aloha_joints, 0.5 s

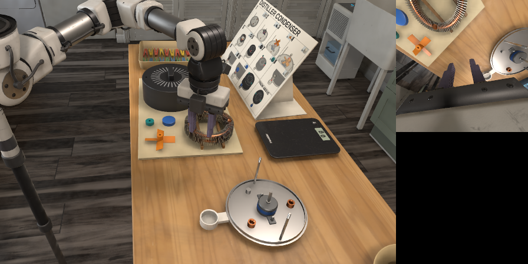R joints -59 97 82 118 81 93 59, 666 -6 140, 1 0 -100, 87 -49 1, 36. Torso joints 688. Base. Camera 560 -615 632, 12 77 -63, 99 -12 5
[-1.027, 1.686, 1.436, 2.060, 1.412, 1.629, 1.033, 0.32, 0.688, 0.000, 0.000, 0.000]

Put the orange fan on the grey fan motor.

[-1.406, 1.619, 1.447, 2.309, 1.453, 1.629, 1.169, 0.32, 0.689, 0.000, 0.000, 0.000]
